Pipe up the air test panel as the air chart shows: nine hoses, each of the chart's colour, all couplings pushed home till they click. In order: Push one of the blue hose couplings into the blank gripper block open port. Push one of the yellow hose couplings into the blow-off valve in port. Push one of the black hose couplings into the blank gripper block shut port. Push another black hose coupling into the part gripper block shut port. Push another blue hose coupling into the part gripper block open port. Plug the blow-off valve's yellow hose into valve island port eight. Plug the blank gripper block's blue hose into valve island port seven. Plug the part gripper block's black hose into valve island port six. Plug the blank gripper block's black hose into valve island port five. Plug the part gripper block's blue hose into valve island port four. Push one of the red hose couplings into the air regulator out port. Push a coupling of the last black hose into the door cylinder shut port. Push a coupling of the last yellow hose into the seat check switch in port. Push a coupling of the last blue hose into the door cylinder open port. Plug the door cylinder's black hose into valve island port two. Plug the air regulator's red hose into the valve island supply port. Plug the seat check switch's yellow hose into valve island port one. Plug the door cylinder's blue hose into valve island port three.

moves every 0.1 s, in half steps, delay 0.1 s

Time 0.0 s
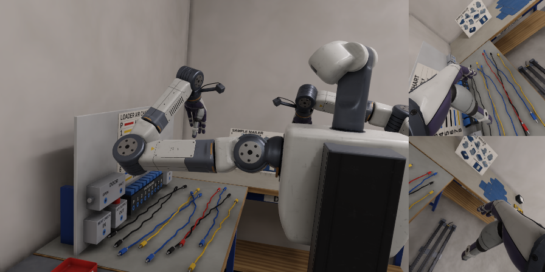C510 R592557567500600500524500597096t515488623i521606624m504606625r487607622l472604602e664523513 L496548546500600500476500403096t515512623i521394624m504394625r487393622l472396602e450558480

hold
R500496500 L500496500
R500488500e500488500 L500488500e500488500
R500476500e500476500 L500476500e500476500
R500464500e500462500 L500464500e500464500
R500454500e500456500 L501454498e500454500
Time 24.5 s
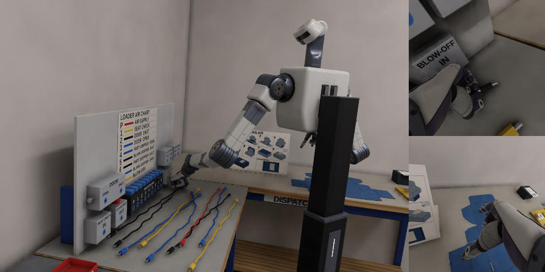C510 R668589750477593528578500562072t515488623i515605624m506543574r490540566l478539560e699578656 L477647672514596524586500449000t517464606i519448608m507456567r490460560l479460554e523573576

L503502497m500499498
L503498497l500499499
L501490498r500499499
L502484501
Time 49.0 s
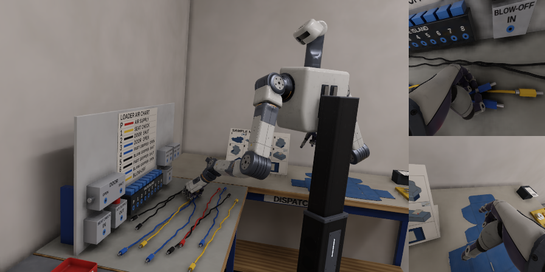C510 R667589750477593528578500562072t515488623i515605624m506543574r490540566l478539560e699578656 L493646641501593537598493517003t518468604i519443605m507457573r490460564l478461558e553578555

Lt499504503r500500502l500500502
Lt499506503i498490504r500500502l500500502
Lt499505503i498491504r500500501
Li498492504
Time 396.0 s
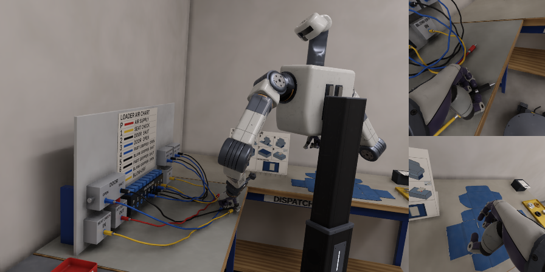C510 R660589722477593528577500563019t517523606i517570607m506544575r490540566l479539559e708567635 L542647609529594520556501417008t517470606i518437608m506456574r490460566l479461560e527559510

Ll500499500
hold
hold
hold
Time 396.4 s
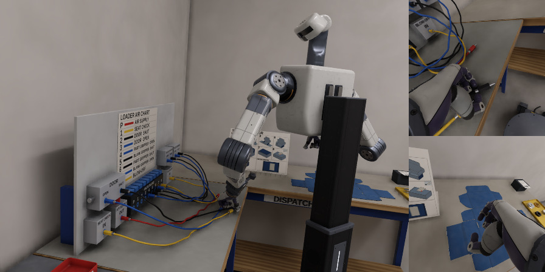C510 R660589722477593528577500563019t517523606i517570607m506544575r490540566l479539559e708567635 L542647610529594520555500417008t517470606i518437608m506456574r490460566l479461559e527559510

hold
Lt500495500i500505500
hold
L500502500i500505500
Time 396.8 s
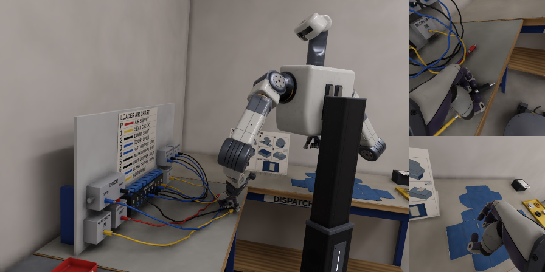C510 R660589722477593528577500563019t517523606i517570607m506544575r490540566l479539559e708567635 L542647610529594520555500417007t517469607i518438608m506456574r490460566l479461559e527559510

Li500505500
Lt500499500i500505500
Lt500503499i500501499
Lt501494496i502508496m500500499r500500499l500500499
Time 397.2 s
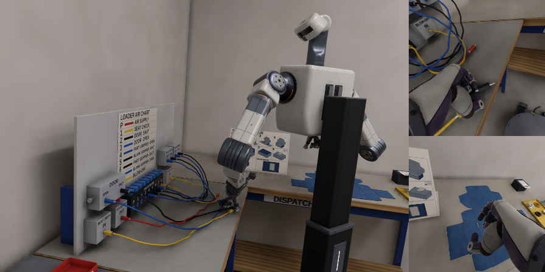C510 R660589722477593528577500563019t517523606i517570607m506544575r490540566l479539559e708568635 L542647610529594520556500417001t517465607i518443609m506456574r490460566l479461559e527559510

Lt502486492i503513492m500500497r500500497l500500497
Lt503481490i504517489
Li503515490m500500497r500500497l501500497
Lm500500497r500500497
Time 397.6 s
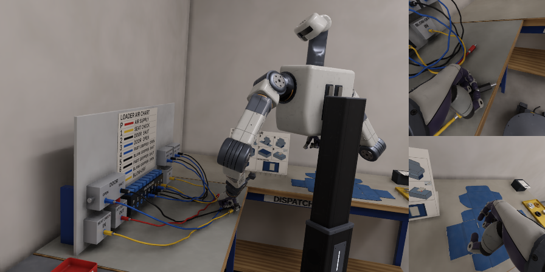C510 R660589722477593528577500563019t517523606i517570607m506544575r490540566l479539559e708567635 L542647610530593520555500417000t518462604i519448606m507456572r490460563l479460557e527559510

Lm500500497l501499498
L500502497t502485491i503514491m500500497r500500497l500500498
Lm500500497l500500498
Lt502485491m500500497r500499497l500500498
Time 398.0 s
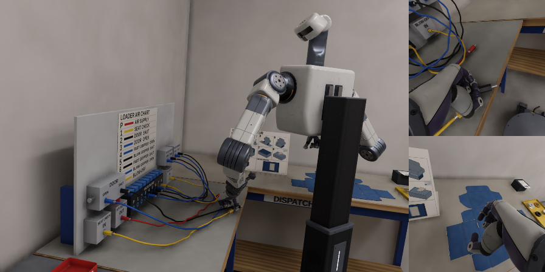C510 R660589722477593528577500563019t517523606i517570607m506544575r490540566l479539559e708567635 L542647610530593520555500417000t518460604i520449606m507456568r490460560l479460554e527559510

Lt502484491i503515491m500500497l500499498
L500496500m500500497r500499498
L500490500t502485492i503514492m500499498r500499498l500499499
L500480500t501486493i502512492m500499498l500499499
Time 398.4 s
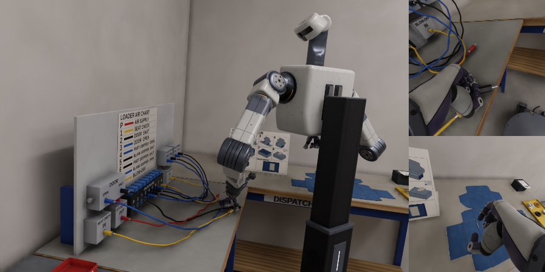C510 R660589722477593528577500563019t517523606i517570607m506544575r490540566l479539559e708567635 L542647609530593520555500417000t518460605i520449606m507456564r490459557l479459552e527559510

L500474500t501490495i502509495r500499499l500499499
L502462501t500492496i501507496r499499499l500499499
L503454500r499498499
L503458500
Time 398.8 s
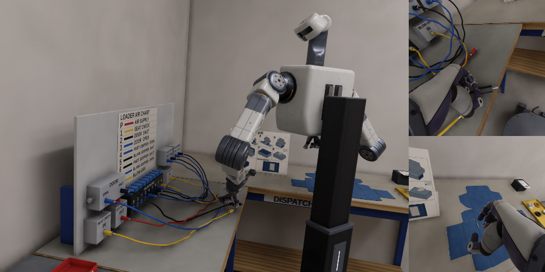C510 R660589722477593528577500563019t517523606i517570607m506544575r490540566l479539559e708568635 L542642609530593520556500417000t518461606i520449607m507455562r490458556l478458551e525557509

L500476500
hold
L500500500
hold
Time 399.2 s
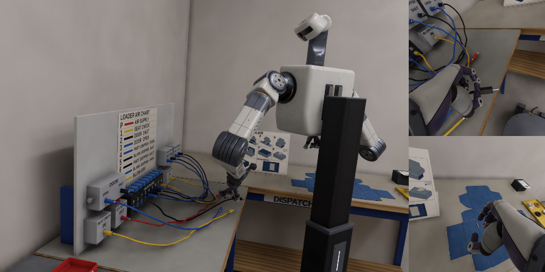C510 R660589722477593528577500563019t517523606i517570607m506544575r490540566l479539559e708567635 L542636609530593520556500417000t518461606i523450607m507455562r490457555l478458550e522554507

L500494500
L499466502
L493434499500494500500
L468416488500474500500
L443416474500452500500
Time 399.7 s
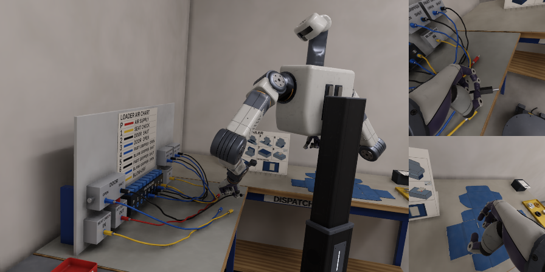C510 R660589722477593528577500563019t517523606i517570607m506544575r490540566l479539559e708567635 L541630609530593520557500418000t518461606i523450607m507455562r490457555l478458550e520551506

L423440464500436500500t501490495i499508495e544472453
L415468460500428500500t501488493i499510493e561494464
L410484460499424502500t502486492i501513492
L405488462499422502500t502484490i503514490
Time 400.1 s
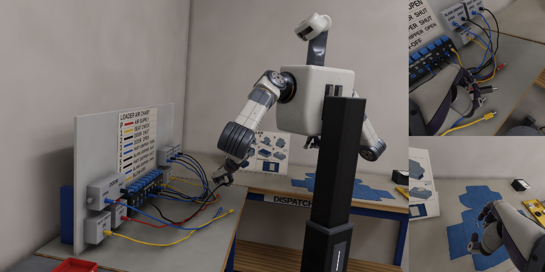C510 R660589722477593528577500563019t517523606i517570607m506544575r490540566l479539559e708568635 L528617604520593530584500445000t518461606i519449607m507455562r490457555l478458550e527545498

L407492461498424499500t502482489i504516489
L412498457500424497500t502481488i504517488e559542512
L415504454498424496500e551548524
L419510453500424494500e547554534
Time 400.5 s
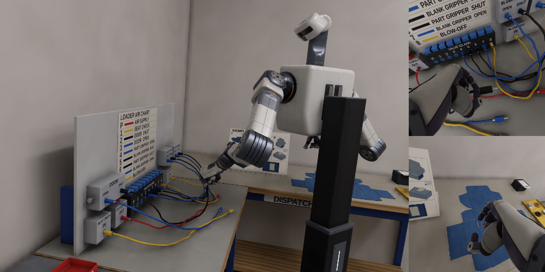C510 R660589722477593528577500563019t517523606i517570607m506544575r490540566l479539559e708567635 L509615596504593536600498495000t518460606i519449607m507455562r490457555l478458550e541551496

L422512453501424493500e542558543
L423514454501424493500e532562552
L422514455504424493500e521562561
L421514460504424493500e509562569
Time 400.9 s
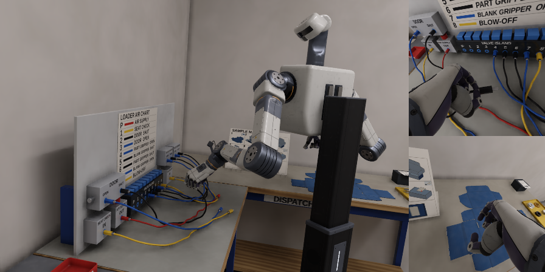C510 R660589722477593528577500563019t517523606i517570607m506544575r490540566l479539559e708567635 L492617587489593535589493545000t518460606i519449607m507455562r490457555l478458550e549562504

L423516467505424494500e499560579
L425518474507424495500i504516488e489558589
L425520479508424497500e481554598
L424524484510426498500e471546600
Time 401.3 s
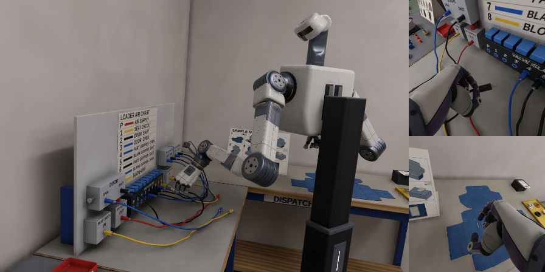C510 R660589722477593528577500563019t517523606i517570607m506544575r490540566l479539559e708567635 L474620579475592529548486587000t517459605i520451607m507455562r490457555l478458550e549576524

L417542491510432498500e458536602
L415560494508440499500e449524597
L432562499504462501500
L457550500
